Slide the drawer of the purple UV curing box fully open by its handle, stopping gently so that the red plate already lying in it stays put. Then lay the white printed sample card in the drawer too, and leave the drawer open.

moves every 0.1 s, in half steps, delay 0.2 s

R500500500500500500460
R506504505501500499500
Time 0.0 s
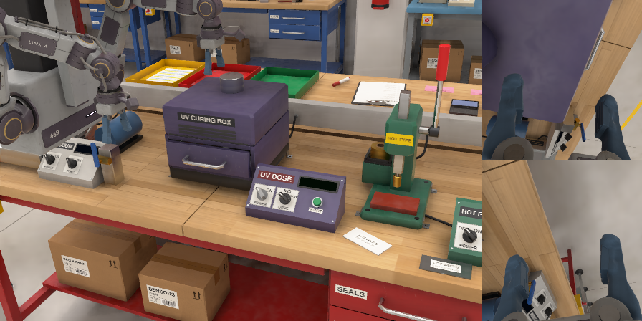C527 R413636562500600500459500409072e354557547 L475615632500600500459500409072e409560651

R513510512504500498500e519508485
R529520527508500497500e539514479
R549532544514500494500
R565544559520500491500
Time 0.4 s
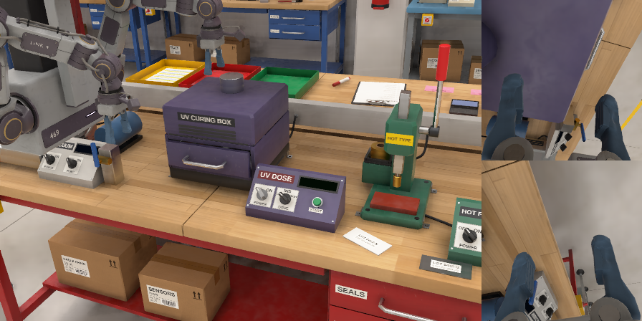C527 R414637563500600501459501409053e355557547 L475616632500600500459500409072e409560651

R577554573524500489500
R583558578525500488500
R587560582525500488500
R587562582526500487500
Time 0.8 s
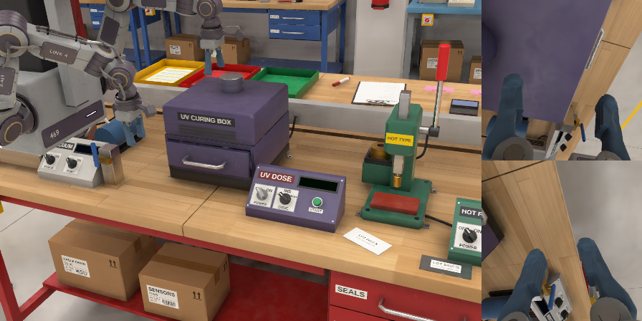C527 R424644572504599511459512409032e366562544 L475615632500600500459500409072e409560651

R587562582526500487500
R586566581526500487500
R586568578526500487500
R581570574526500487500
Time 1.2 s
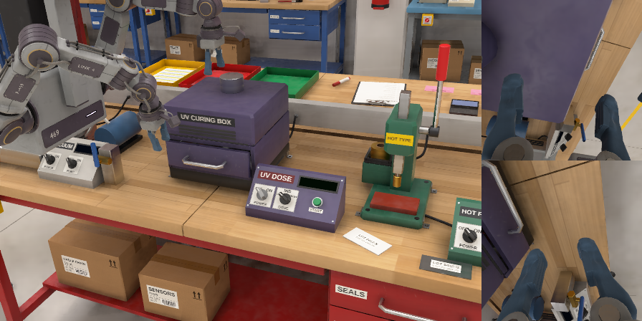C527 R439654585510596525461527412032e381571546 L475615632500600500459500409072e409560651

R574568567525500488500
R561560558521500490500
R545546543517502491500
R529528527
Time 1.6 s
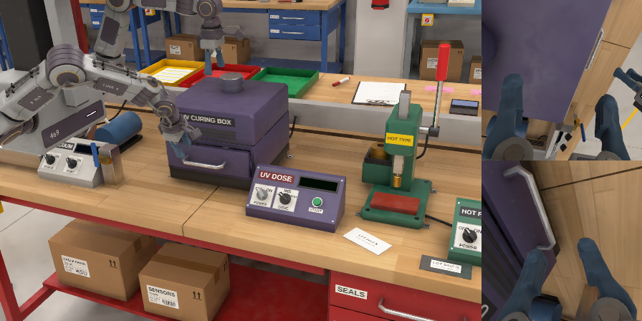C527 R452665597516591538463541417032e393584549 L475615632500600500459500409072e409560651

R515514514
hold
hold
hold
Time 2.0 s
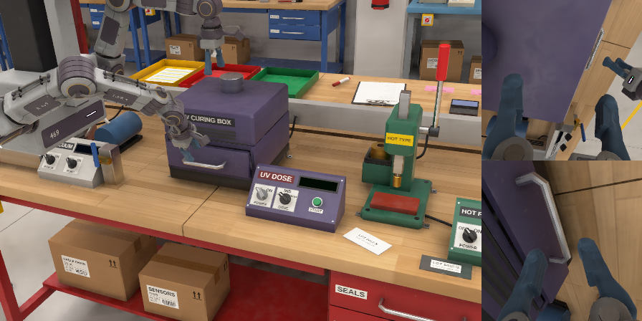C527 R456670602518589543464547419032e398591551 L475615632500600500459500409072e409560651

R503512508
R506526517
R511546532
R514564541
R515570542
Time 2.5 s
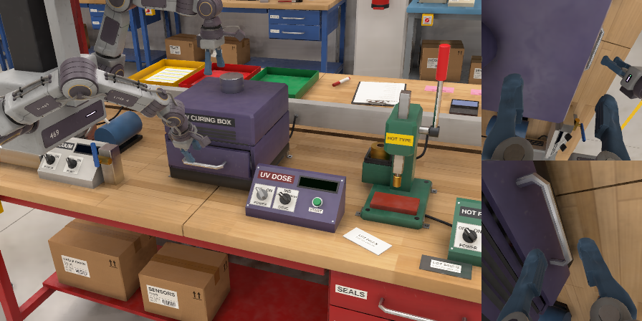C527 R457671602519588543464547419032e399593552 L475615632500600500459500409072e409560651

R514568538501500499468
R511554529
R508538518
R505520510499500499500
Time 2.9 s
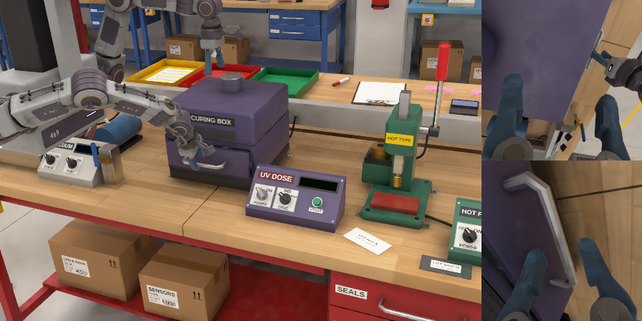C527 R459680608518588543464547419032e402602558 L475615632500600500459500409072e409560651

hold
hold
hold
hold
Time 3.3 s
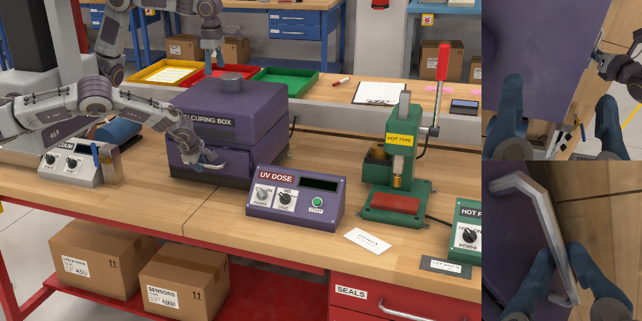C527 R460687611519588543464547419006e403606560 L475615632500600500459500409072e409560651

R500498500
R498498493
R495498485
R486498468
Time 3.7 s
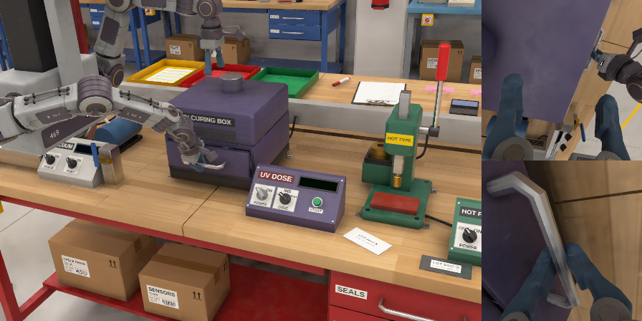C527 R460687611519588543464547419004e403606560 L475615632500600500459500409072e409560651

R477498448e494478451
R468498426
R462498412
R459498406
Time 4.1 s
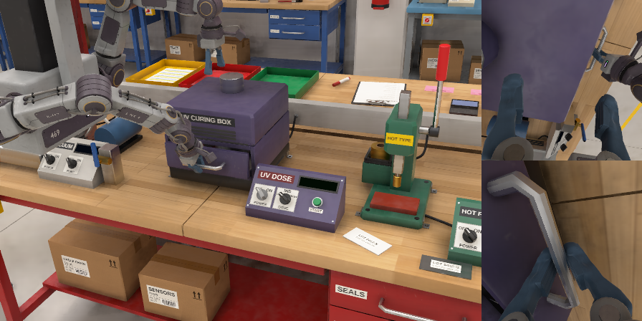C527 R459687608520588543464547419004e403604557 L475615633500600500459500409072e409560651

R459498404
R458498402
R458498402
R456498401
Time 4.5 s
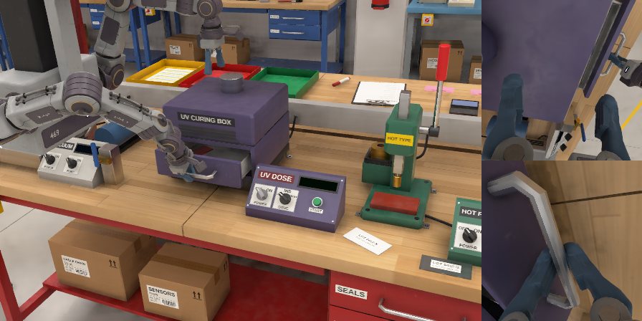C527 R452687594520588543465547419004e400599545 L475615632500600500459500409072e409560651

R456498401
R458498402
R459498406
R464498416
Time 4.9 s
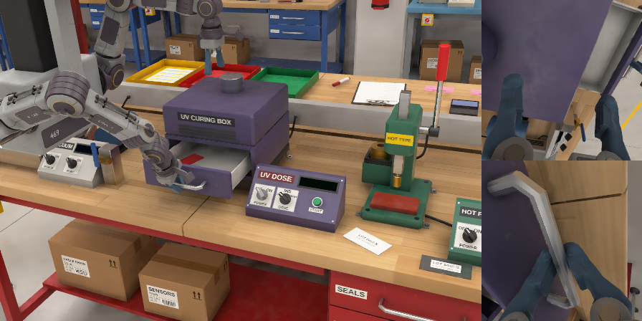C527 R445687578520588543465547419004e395595534 L475615632500600500459500409072e409560651

R468498426
R474498443
R482498455
R486498468
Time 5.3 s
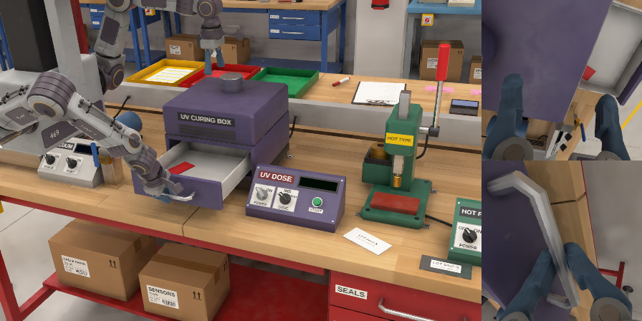C527 R440687566520588543465547419004e390593525 L475615632500600500459500409072e409560651

R489498476
R494498483
hold
R497498492
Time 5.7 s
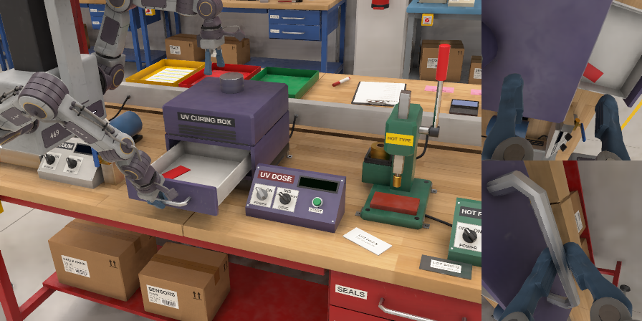C527 R437687559519588543464547419004e387592522 L475615632500600500459500409072e409560651

hold
hold
R497498494500500500528
R500498497
hold
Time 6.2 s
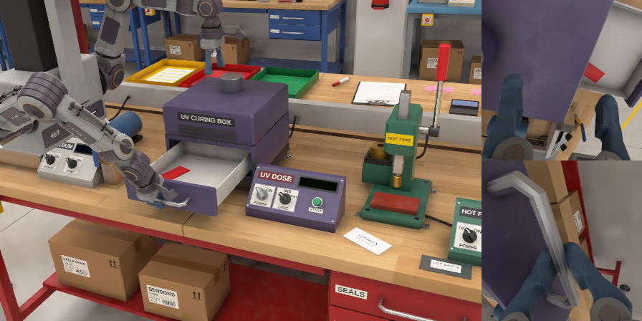C527 R436687558519588543464547419004e387592521 L475615633500600500459500409072e409560651

R502500504
hold
R500500503
R499494499499500501500
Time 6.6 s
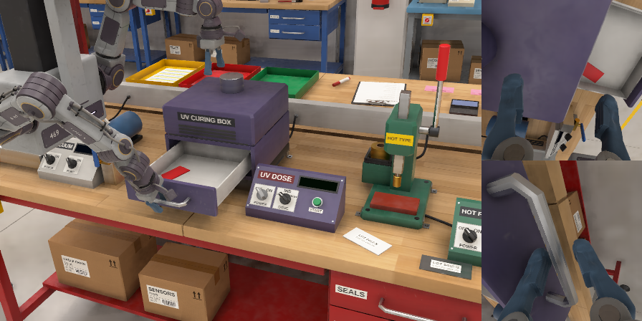C527 R436687558520588543464547419027e386592521 L475615632500600500459500409072e409560651

R497484494497500503500
R494466486490500505500
R491446480485500508500
R490420479479500510500
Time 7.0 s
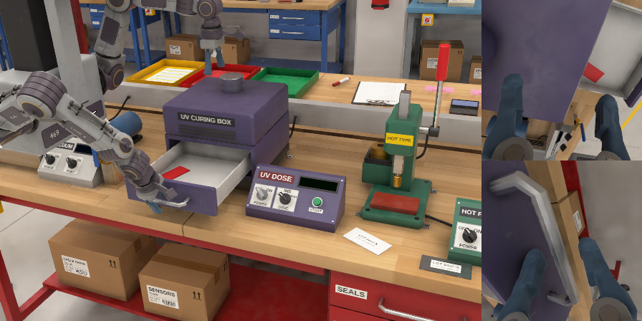C527 R436686558519588543464547419034e386591522 L475616632500600500459500409072e409560651

R488402481476496513538
R484386485482492516500
R483376489489486517500
R479370494502480518500
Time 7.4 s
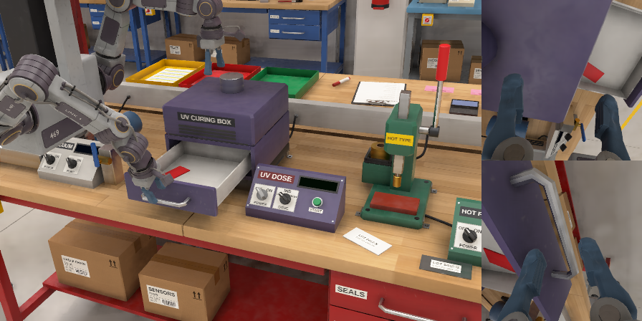C527 R435674555515593534462537415034e382581526 L475616632500600500459500409072e409560651

R479366496513474518500
R480364501520472519500
R483364500523470519500
R483370500523472519500
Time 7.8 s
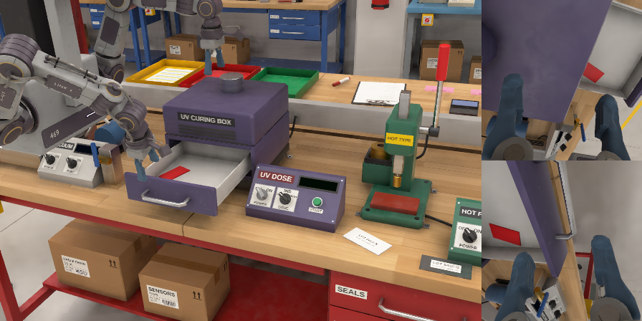C527 R431654553503594533468532411062e373571529 L475616632500600500459500409072e409560651

R486380500523474516500
R489406500519478515500
R493432499514484511500
R494462500
